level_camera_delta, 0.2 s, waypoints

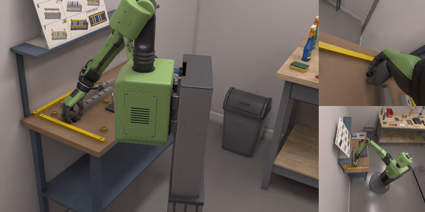R -338 952 1550, 0 100 1, -80 0 -60, 27, tips 15 26 124, 23 68 125, 7 68 125, -10 40 66. Base. Camera 964, 2 49 87, 100 -5 0

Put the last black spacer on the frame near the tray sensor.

R500500500500500500492t500504500i500495500m500495500r500500499 B500500500
